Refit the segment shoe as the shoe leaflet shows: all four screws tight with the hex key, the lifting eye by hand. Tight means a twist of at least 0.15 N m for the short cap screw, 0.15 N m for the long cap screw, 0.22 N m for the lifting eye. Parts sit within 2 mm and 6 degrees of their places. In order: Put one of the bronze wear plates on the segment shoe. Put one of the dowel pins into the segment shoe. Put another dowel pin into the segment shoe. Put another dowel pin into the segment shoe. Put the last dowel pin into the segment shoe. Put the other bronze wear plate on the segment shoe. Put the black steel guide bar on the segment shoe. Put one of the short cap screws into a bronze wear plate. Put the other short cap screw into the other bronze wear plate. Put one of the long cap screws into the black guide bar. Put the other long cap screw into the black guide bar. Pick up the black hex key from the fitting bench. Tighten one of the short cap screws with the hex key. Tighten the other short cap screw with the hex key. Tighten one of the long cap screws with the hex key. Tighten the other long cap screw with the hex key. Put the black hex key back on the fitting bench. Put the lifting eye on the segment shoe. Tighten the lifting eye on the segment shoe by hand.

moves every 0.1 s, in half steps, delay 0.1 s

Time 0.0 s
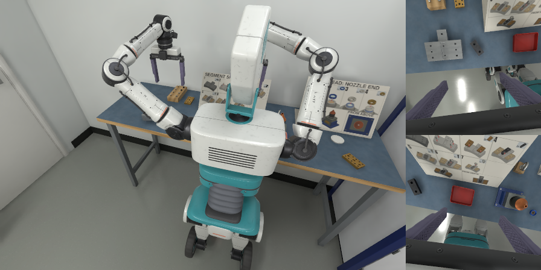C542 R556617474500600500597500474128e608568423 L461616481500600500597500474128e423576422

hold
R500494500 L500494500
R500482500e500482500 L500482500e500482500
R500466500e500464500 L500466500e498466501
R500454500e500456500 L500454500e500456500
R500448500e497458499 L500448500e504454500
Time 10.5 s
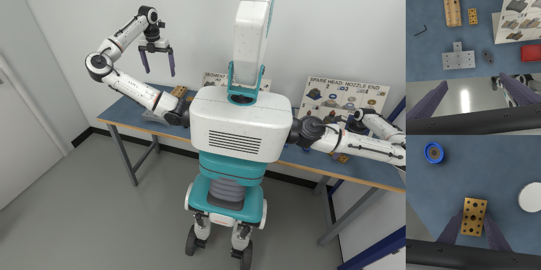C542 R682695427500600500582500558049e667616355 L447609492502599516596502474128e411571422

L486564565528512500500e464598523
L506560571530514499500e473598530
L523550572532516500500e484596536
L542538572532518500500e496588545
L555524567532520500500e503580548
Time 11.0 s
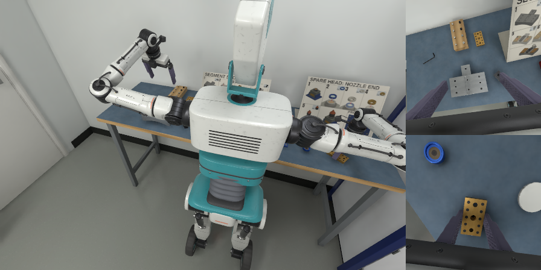C542 R682695427500600500582500558049e667616355 L448625511507590542592510463128e403597429

L561512558530520499500e510574543
L562500549528518500500e513560544
L558492540525514499500e514546535
L549490526519512499500
L532494516513508499500
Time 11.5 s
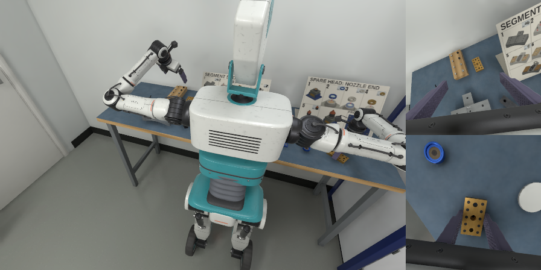C542 R682695427500600500582500558049e667616355 L464627524515577562585521453128e405615441

L514496508
hold
L500500500
hold
hold
R500494500 L513492495
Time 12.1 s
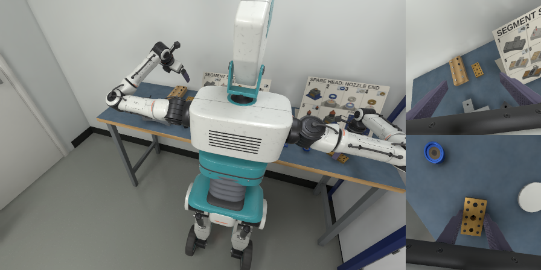C542 R682695427500600500582500558049e667616355 L467626526517574565584523451128e407618443

R500486500 L537482490
R501466502 L553474486
R501446502 L554470486
R500432500 L539478489e530496544
R500428500
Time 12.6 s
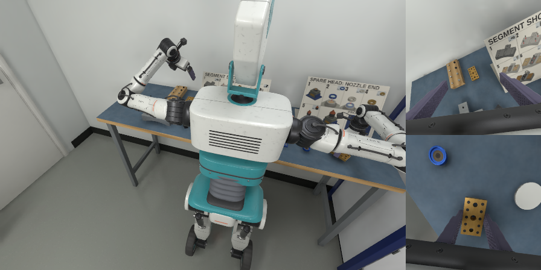C542 R682689427500600500582500558049e666617354 L477621523517574565584523451128e415622457

R498436501 L501500497
R498448501
R500468500 L500500500
R501484502
hold
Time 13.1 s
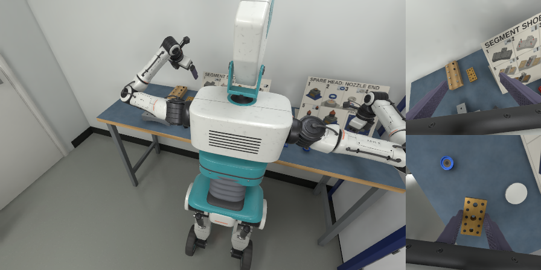C542 R682675427500600500582500558049e666616354 L479620523517574565584523451128e416621459

hold
R500498500
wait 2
B500500496
B500500490
B500500483
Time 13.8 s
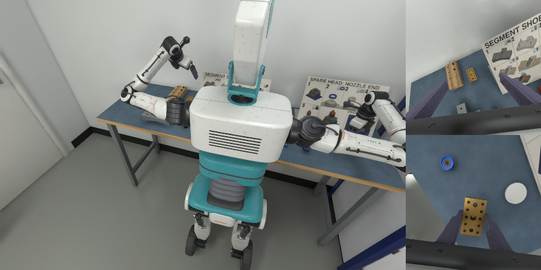C542 R683674427500600500582500558049e666616354 L479620523517574565584523451128e417621459

B500500477
R499496498 L500500500 B500500470
L500500500500502500500 B500500464
B500500458
R499496498500502500500 L500500500 B500500452
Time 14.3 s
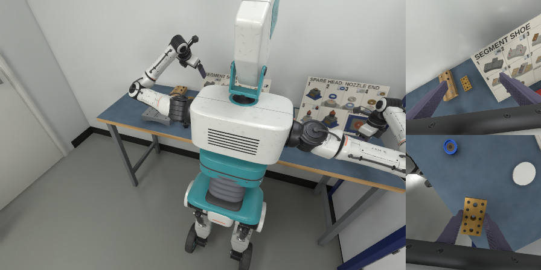C542 R686674412500600500587500549049e663616341 L493620527524574563579523443128e425621470

B500500447
B500500442
L500500500 B500500438
R502498499 B500500433
B500500429
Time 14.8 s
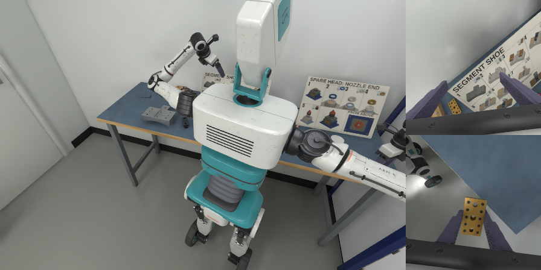C542 R688674379500600500596500529049e651616314 L524620532536574556565523427128e445621491

R499496499 B500500426
B500500424
L500500500 B500500421
B500500419
B500500418
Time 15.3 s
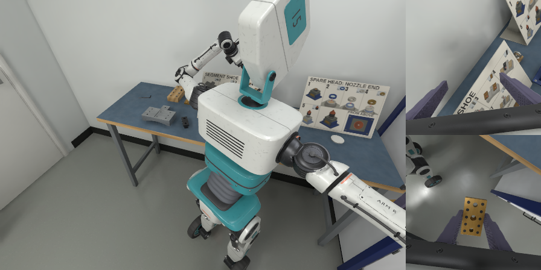C542 R681674334500600500600500501049e626616283 L567620528551574543541523412128e480621511

B500500417
B500500416
B500500417
B500500418
B500500419
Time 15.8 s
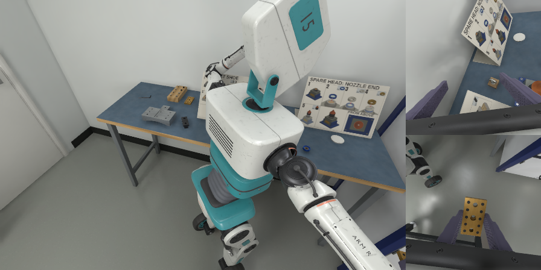C542 R657674290500600500595500469049e590616258 L611620510562574525511523403128e523621521

B500500421
B500500424
B500500427
B500500430
B500500434
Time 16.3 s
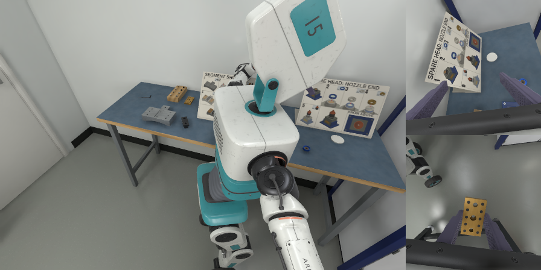C542 R624674257500600500582500442049e550616247 L645620481566574506482523404128e564621518

B500500438
B500500442
B500500448
B500500453
R502496501 L499500502 B500500459
